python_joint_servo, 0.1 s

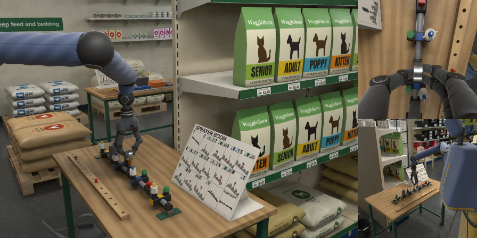R joints 78 98 -99 111 -70 -6 -34, 424 -731 998, 0 0 -100, -72 69 0, 17, tips 0 -19 176, 15 20 178, -15 20 177. Torso joints 904. Base. Camera -946 -1317 1584, 93 23 -28, 24 -97 -1
arm.servo_j([1.353, 1.707, -1.722, 1.940, -1.216, -0.107, -0.596])
arm.gripper.move(0.017)
arm.move_thumb(0.000, -0.019, 0.176)
arm.move_index(0.015, 0.020, 0.178)
arm.move_middle(-0.015, 0.020, 0.177)
torso.move(0.904)
base.move(0.000, 0.000, 0.000)

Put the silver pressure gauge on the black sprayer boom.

arm.servo_j([1.351, 1.698, -1.720, 1.939, -1.227, -0.114, -0.587])
arm.gripper.move(0.002)
arm.move_thumb(0.000, -0.007, 0.172)
arm.move_index(0.015, 0.009, 0.174)
arm.move_middle(-0.015, 0.011, 0.174)
